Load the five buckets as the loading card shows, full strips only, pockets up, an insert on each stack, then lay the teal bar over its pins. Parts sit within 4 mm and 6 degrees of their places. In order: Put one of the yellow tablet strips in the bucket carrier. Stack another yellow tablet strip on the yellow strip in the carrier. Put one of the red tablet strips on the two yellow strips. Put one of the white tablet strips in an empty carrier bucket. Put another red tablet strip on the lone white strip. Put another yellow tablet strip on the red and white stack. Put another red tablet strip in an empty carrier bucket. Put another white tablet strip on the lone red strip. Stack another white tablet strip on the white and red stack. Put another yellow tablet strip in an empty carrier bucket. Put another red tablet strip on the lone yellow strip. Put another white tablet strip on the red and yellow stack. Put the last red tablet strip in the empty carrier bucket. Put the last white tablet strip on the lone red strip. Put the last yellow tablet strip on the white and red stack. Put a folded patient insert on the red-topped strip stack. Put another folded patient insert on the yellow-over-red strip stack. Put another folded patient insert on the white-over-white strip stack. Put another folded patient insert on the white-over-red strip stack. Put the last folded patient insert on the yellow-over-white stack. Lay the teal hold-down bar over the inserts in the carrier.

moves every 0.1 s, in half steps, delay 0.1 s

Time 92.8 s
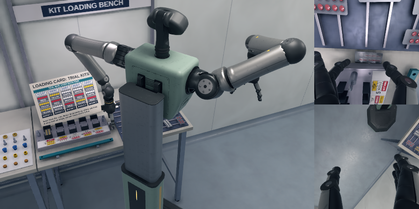C537 R623728576500600500417500556126t500425645i523574647m500574647r477574647e631630507 L428820626500600499533499406080t500550645i523397629m500452647r477397629e388681629

L504522495
L501510496
hold
hold
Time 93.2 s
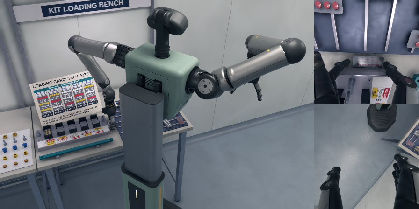C537 R623728576500600500417500556126t500425645i523574647m500574647r477574647e631630507 L428823626500600499533499406080t500550645i523397629m500452647r477397629e390684632

hold
L501500498
L501504498
L499506498
L498506499
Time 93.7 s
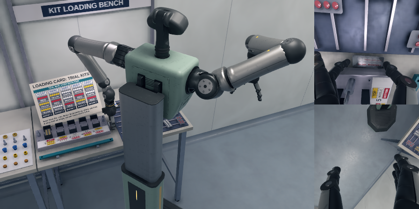C537 R623728576500600500417500556126t500425645i523574647m500574647r477574647e631630507 L428823626500600499533499406080t500550645i523397629m500452647r477397629e390684632

L498508499
L501508498
L501506498
hold
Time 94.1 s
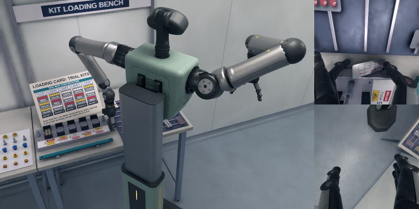C537 R623728576500600500417500556126t500425645i523574647m500574647r477574647e631630507 L428825626500600499533499406081t500550645i523397629m500452647r477397629e391686634

hold
hold
hold
Lm500499500
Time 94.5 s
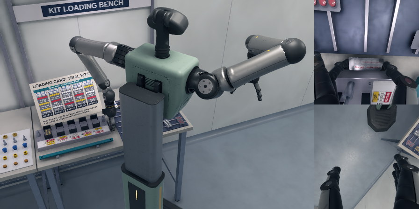C537 R623728576500600500417500556126t500425645i523574647m500574647r477574647e631630507 L428825626500600499533499406081t500550645i523397629m500452646r477397629e391686634

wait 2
L501498498t500499500m500500501
L501492498t500497500m500504500
L500488500t500491500i500502502m500514500r500503503
L499490502t500486500i500506505m500522498r500506505
L499494504t500501500i500500499m500499500r500500499
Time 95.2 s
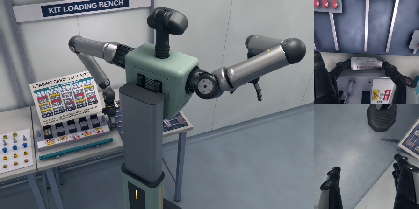C537 R623728576500600500417500556126t500425645i523574647m500574647r477574647e631630507 L428824626500600499533499406063t500543645i523399631m500464646r477400631e390684632

L499496504t500502500i500498498m500494500
Lt500499500i500497497m500496500r500497497
Lt500499500i500498498m500498500r500498498
Lt500500499m500498500r500499500
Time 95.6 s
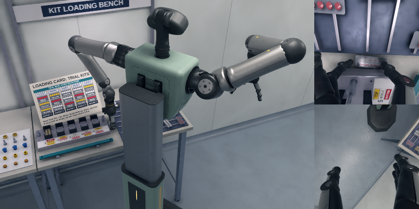C537 R623728576500600500417500556126t500425645i523574647m500574647r477574647e631630507 L428823627500600499533499406065t500543645i523398630m500460646r477399629e390684632

Lt500501500
hold
hold
hold
L499500498
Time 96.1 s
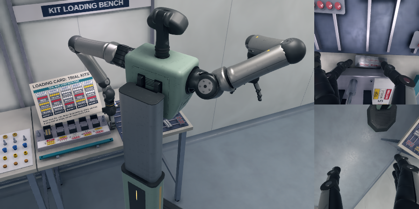C537 R623728576500600500417500556126t500425645i523574647m500574647r477574647e631630507 L428823627500600499533499406069t500544645i523398629m500458647r477398630e390684632

Lr500500499
hold
Lr500499499
hold
Lr500497498
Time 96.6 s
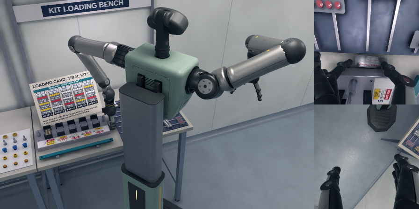C537 R623728576500600500417500556126t500425645i523574647m500574647r477574647e631630507 L428823627500600499533499406069t500544645i523398629m500458647r477400632e390684632

L499498496t500503500m500496500r500497497
L502498494t500506500m500494500r500498498
L502498492
hold
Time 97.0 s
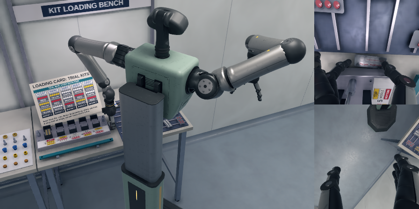C537 R623728576500600500417500556126t500425645i523574647m500574647r477574647e631630507 L428823626500600499533499406077t500548645i523398629m500453647r477398629e390684632

hold
L501502498
L500504500
L498504499
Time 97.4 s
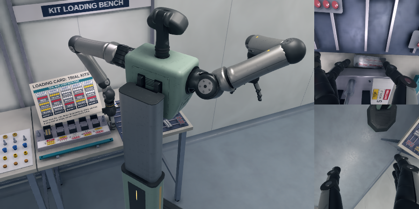C537 R623728576500600500417500556126t500425645i523574647m500574647r477574647e631630507 L428824626500600499534499406080t500550645i523398629m500452647r477397629e390685633

L499502498
hold
hold
hold
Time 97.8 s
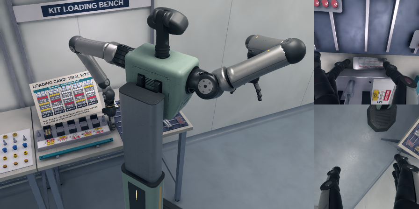C537 R623728576500600500417500556126t500425645i523574647m500574647r477574647e631630507 L428824626500600499534499406080t500550645i523398629m500452647r477397629e390685633

hold
L501500496t500497500m500502500
L502502492i500500501m500503500
L503502490t500492500i500501501m500510500r500503502
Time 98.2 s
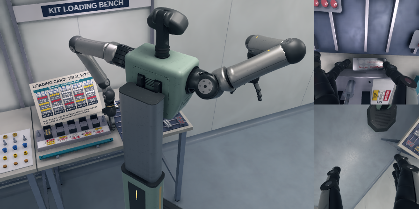C537 R623728576500600500417500556126t500425645i523574647m500574647r477574647e631630507 L428824625500600499533499406078t500549645i523397629m500454647r477397629e391685633

L503502490t500490500i500505504m500513500r500506505
L500502492t500486499i500506505m500518498r500506505
L500500492i500506505m500513498r500506505
L500500492t500484498i500506505m500516497r500506505
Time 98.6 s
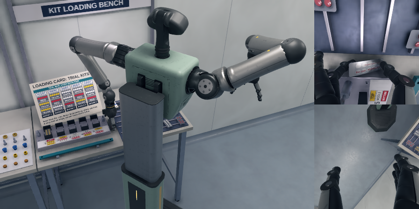C537 R623728576500600500417500556126t500425645i523574647m500574647r477574647e631630507 L429825624500600499533499406050t500538644i523403633m500471645r477403634e391686633

L501500490t500487498i500506505r500507505
L501498488t500488499i500507504m500510499r500507504
L503496488t500490499i500507504m500509499r500507504
Lt500495500i500507504m500503500r500507504
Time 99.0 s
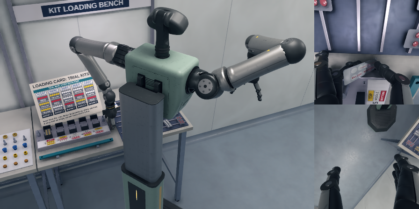C537 R623728576500600500417500556126t500425645i523574647m500574647r477574647e631630507 L429825622500600499533499406024t500524643i523411639m500483643r477411639e391686633

Lt500500501i500507504m500497501r500507504
Lt500498501m500498502r500507504
Lt500505501i500502501m500492502r500502501
L499500496t500498501i500497498m500501501r500497498
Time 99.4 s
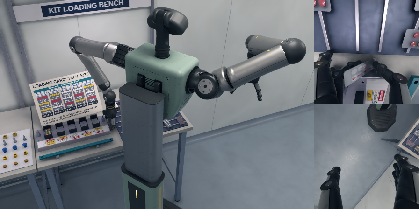C537 R623728576500600500417500556126t500425645i523574647m500574647r477574647e631630507 L429824622500600499533499406025t500523644i523416642m500481645r477416642e391686633

L500500494t500496499i500495497m500504499r500495497
L500498492t500494499i500495497m500507498
L500496492m500505499r500497498
L503496490t500496500i500497498r500497498
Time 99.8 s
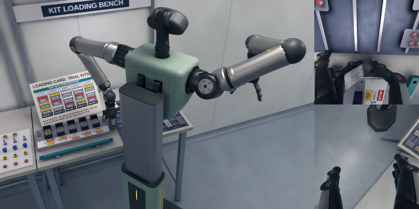C537 R623728576500600500417500556126t500425645i523574647m500574647r477574647e631630507 L430824621500600499533499406017t500520643i523411639m500485644r477411639e391686633

L503494490t500496500i500499499m500504500r500498499
L500494492t500495499i500500501m500505499r500500501
L501500498500500500500t500494499i500502502m500507498r500503502
Lt500494499i500504502m500507498
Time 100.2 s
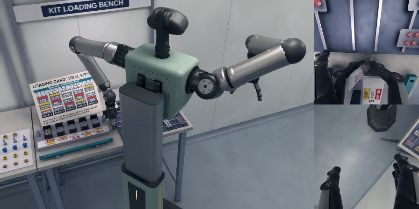C537 R623728576500600500417500556126t500425645i523574647m500574647r477574647e631630507 L430824620500600499533499406008t500515643i523410639m500490644r477409639e391686633

Lt500494499i500503501m500508498r500502501
Lt500493498i500503502m500509497r500504502
Lt500492497i500504503m500511496r500505503
Lt500490497i500506503m500512495r500506503
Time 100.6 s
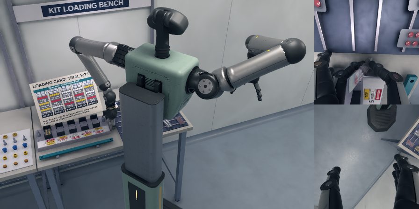C537 R623728576500600500417500556126t500425645i523574647m500574647r477574647e631630507 L430824620500600499533499406005t500514643i523414641m500491644r477414641e391686633

Li500504502m500513495r500506503
Li500503501r500505503
L498500499i500503501m500513494r500505502
Li500504502r500504502
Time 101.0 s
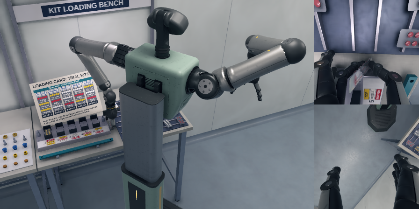C537 R623728576500600500417500556126t500425645i523574647m500574647r477574647e631630507 L430824620500600499533499406005t500513644i523420644m500491644r477419644e391686633

hold
hold
hold
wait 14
L499486498
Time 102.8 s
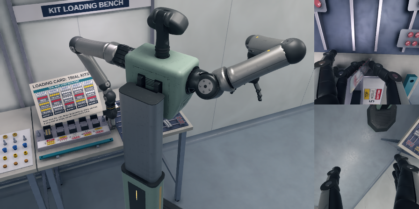C537 R623728576500600500417500556126t500425645i523574647m500574647r477574647e631630507 L430824620500600499533499406004t500513644i523422645m500491644r477421645e391686633

L498470499
L499464502t500490496m500512495r500501500
L504466507
L511476518t500491497m500510497
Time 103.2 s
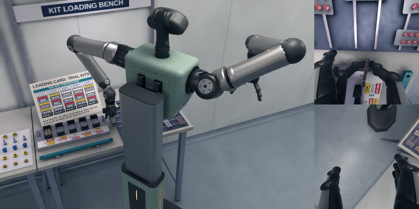C537 R623728576500600500417500556126t500425645i523574647m500574647r477574647e631630507 L430818621500600499533499406003t500512644i523422645m500492644r477422645e387681629

L522486531500498500500t500495498m500504499
L528496541500496500500t500497499m500503500
L530502546502496501500i500499499m500503499r500498500
L529504544t500496499i500498499m500505499r500498499
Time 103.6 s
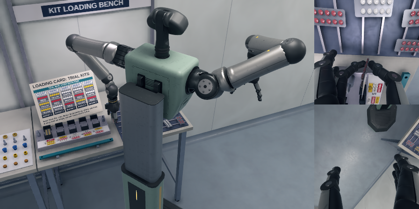C537 R623728576500600500417500556126t500425645i523574647m500574647r477574647e631630507 L435815628500600499535499406004t500513644i523422645m500491645r477422645e389682632

L526504541500498500500m500506498
L522504533500498500500
L517502522502498501500t500495498r500499500
L509500511
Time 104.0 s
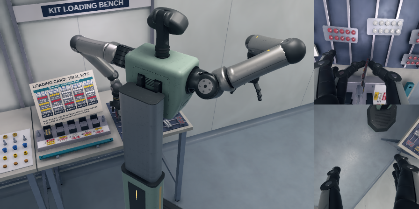C537 R623728576500600500417500556126t500425645i523574647m500574647r477574647e631630506 L441817637500600500536500407004t500513645i523420644m500491645r477421644e393685636

hold
hold
hold
L502508494
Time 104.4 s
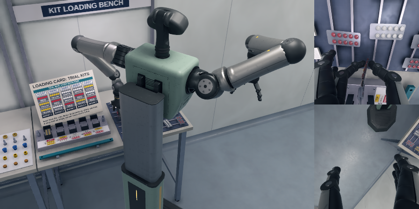C537 R623728576500600500417500556126t500425645i523574647m500574647r477574647e631630506 L441817638500600500537500407004t500513644i523420644m500491645r477420644e393686636

L502518492
L500520492
L500516494
hold
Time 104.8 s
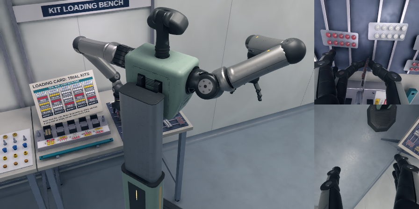C537 R623728576500600500417500556126t500425645i523574647m500574647r477574647e631630506 L442821637500600500537500407004t500513644i523420644m500491645r477420644e395688638

hold
hold
L500500494
L502500492t500496499m500504499
L503498488t500499500m500502500
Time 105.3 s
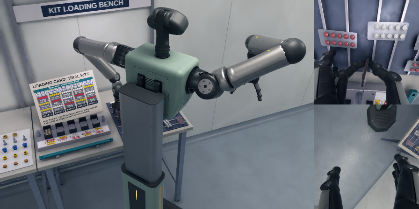C537 R623728576500600500417500556126t500425645i523574647m500574647r477574647e631630506 L442821636500600500537500407004t500512644i523420644m500491645r477420644e395688638

L504498485t500501500m500499500
L505498483
L505498483t500499500m500501500
L505498483t500499500
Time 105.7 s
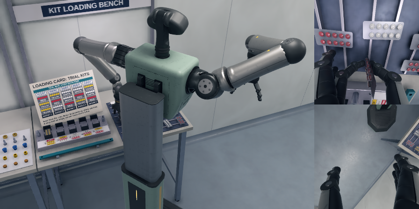C537 R623728576500600500417500556126t500425645i523574647m500574647r477574647e631630506 L443821633500600500537500407007t500514645i523420644m500489646r477420644e395689638

L508498481t500501499m500500499
L508498479t500506499m500498498
L508500481t500503500i500493497m500503498r500494497
L506500485t500506500m500503498
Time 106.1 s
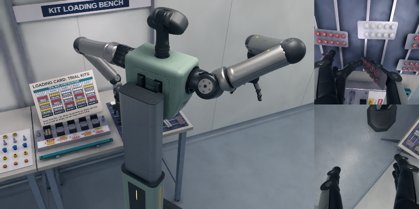C537 R623728577500600500417500556126t500425645i523574647m500574647r477574647e631630506 L444820631500600501537501407018t500516644i523420644m500481647r477420644e395689638

Lt500505500i500488493m500504498r500488493
L503502490t500508501i500490493m500501498r500488492
L503502490t500504500i500490493m500503498r500488492
L503502490t500506501i500490492m500500499r500490492
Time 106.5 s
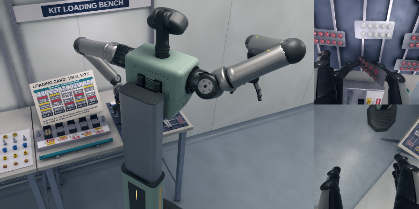C537 R623728576500600500417500556126t500425645i523574647m500574647r477574647e631630506 L445820630500600501537501407028t500522644i523407637m500476646r477407637e395689638

Li500492494r500493494
L502500492t500507500m500498499
L502500492t500504500i500497497m500500499r500497498
L502500492t500506500m500497500
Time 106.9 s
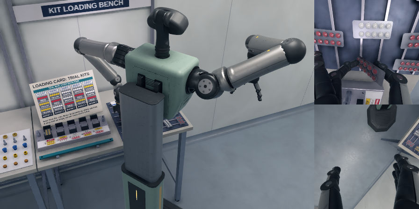C537 R623728576500600500417500556126t500425645i523574647m500574647r477574647e631630506 L445820629500600501537501407037t500527645i523398630m500472646r477399630e396690639

L502500492t500503500
Lt500506500m500495501
L502500494t500503500m500498501
L502500494t500506500m500495501
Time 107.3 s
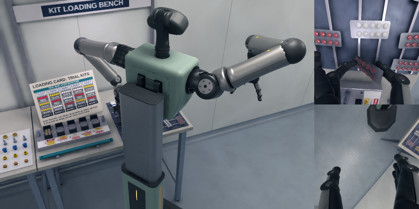C537 R623728576500600500417500556126t500425645i523574647m500574647r477574647e631630506 L445820628500600500537500407047t500532645i523398629m500468646r477398629e396690639

L502500494t500503500m500497500
Lt500506500m500494500
L499500496t500508500m500491500
L499500496t500510500m500488500
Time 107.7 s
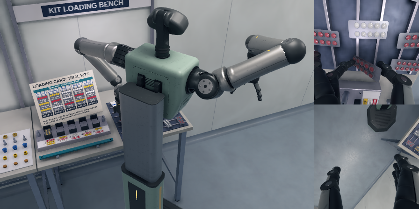C537 R623728576500600500417500556126t500425645i523574647m500574647r477574647e631630506 L446820627500600500537500407057t500537645i523398629m500462646r477398629e396690639

L499496498t500512500
L499480498t500512500m500492500
L500466500t500497500m500503500
L500466500500504500500t500490500m500508500
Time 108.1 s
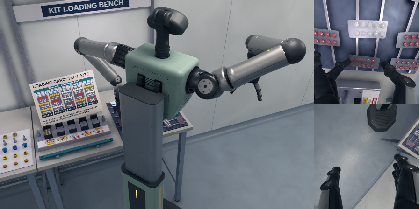C537 R623728576500600500417500556126t500425645i523574647m500574647r477574647e631630506 L446818627500600500537500407080t500549645i523398629m500451647r477398629e394688637

L500476500500510500500t500488500m500512500
L500486500500522500500t500490500m500512500
L500492500500532500500t500490500m500512500
L500496500500536500500t500489500m500512500
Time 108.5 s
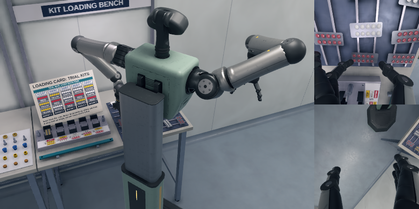C537 R623728576500600500417500556126t500425645i523574647m500574647r477574647e631630507 L446813627500600500525500403056t500537645i523398629m500464647r477398629e393686636

L498496499500536500500t500488500m500512500
L498496499500536500500t500498499m500502499
L498498499500536500500t500493498i500502502m500509498r500502502
L498498499500536500500t500497500i500499500m500502500r500500499
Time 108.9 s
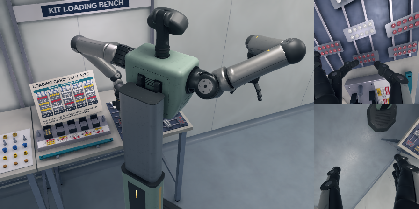C537 R623728576500600500417500556126t500425645i523574647m500574647r477574647e631630507 L445813628500600500497500400037t500528645i523398629m500474646r477398629e392685635

L498498501500536500500t500496500m500504500
L499500502500536500500t500499500i500499500r500499499
L499500502500536500500t500494498i500504504m500510497r500500499
L499498502500536500500t500498500i500501501m500501500r500497497
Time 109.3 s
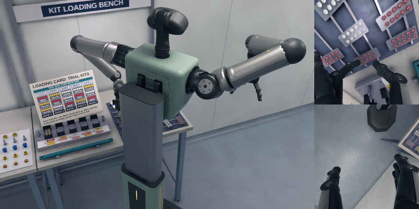C537 R623728576500600500417500556126t500425645i523574647m500574647r477574647e631630507 L445813628500600500470500405029t500524645i523397629m500478646r477401632e392685635

L498498501500534500500t500496499m500504499r500498498
L498498499500536500500t500501501i500498498m500496502r500496496
L500498500500536500500t500499500i500499499m500503500
L499498502500536500500t500502501i500499499m500497501
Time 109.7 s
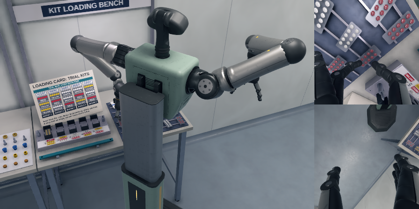C537 R623728576500600500417500556126t500425645i523574647m500574647r477574647e631630507 L445813629500600500445500417023t500521644i523399630m500481646r477402633e392685635

L498498501500536500500t500501501i500498498m500498501
L498498501500534500500r500494494
L498498501500534500500
L498500499500536500500r500496496
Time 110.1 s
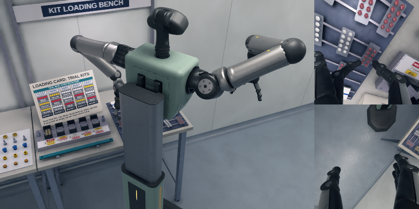C537 R623728576500600500417500556126t500425645i523574647m500574647r477574647e631630506 L445812630500600500424500435026t500523645i523399631m500479647r477402633e392685635

L500500500500536500500i500497497r500496496
L500498500500536500500
L500496500500534500500r500496496
L500498500501518498500
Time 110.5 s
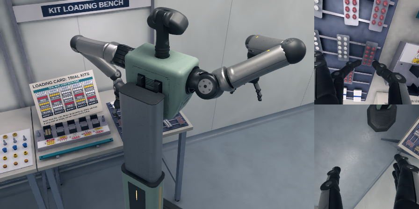C537 R623728576500600500417500556126t500425645i523574647m500574647r477574647e631630506 L445812630500600499409499458026t500523645i523399631m500479647r477402633e392685635

L500498500502506499500
hold
Lr500496496
L499502496498500499500
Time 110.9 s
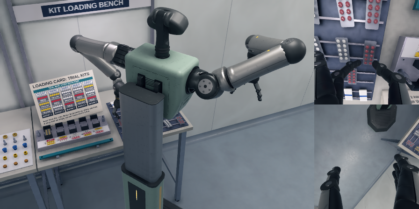C537 R623728576500600500417500556126t500425645i523574647m500574647r477574647e631630506 L445812631500600500407500464026t500523645i523399631m500479647r477402633e392684634

L496514491495502494500
L493528488493506488500
L493530488495504490500r500496496
L496524491
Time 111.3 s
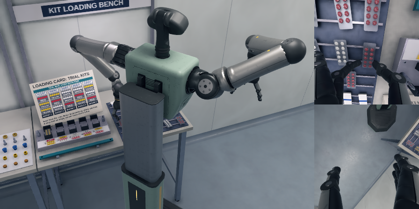C537 R623728576500600500417500556126t500425645i523574647m500574647r477574647e631630506 L444816629505600496406504466026t500523645i523399631m500479647r477402633e392685635

L499512496
hold
Lr500496496
Lt500498500i500498498m500502500r500495496
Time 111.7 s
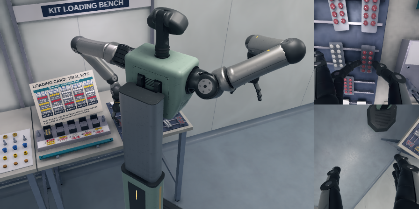C537 R623728576500600500417500556126t500425645i523574647m500574647r477574647e631630507 L444819628506600496406504466026t500523645i523399631m500479647r477402634e392686635

Lt500495500m500505500
Lt500495500m500505500
Lt500495500m500505500
Lt500495500m500505500
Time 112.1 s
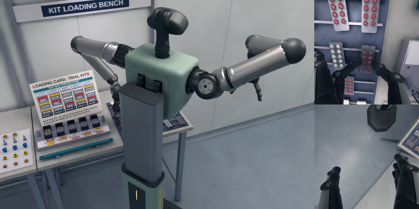C537 R623728576500600500417500556126t500425645i523574647m500574647r477574647e631630507 L444819628506600496406504466018t500519645i523400631m500483647r477399631e392686635

Lt500495500m500505500
Lt500495500m500505500
Lt500495500m500506500
Lt500495500m500506500r500499499
